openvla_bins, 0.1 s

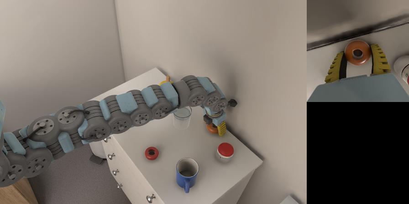R 268 110 1159, 19 56 81, 59 59 -55, 65. Base. Camera 948, -2 -67 -74

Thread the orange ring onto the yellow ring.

128 126 125 128 128 128 172 128 128 128
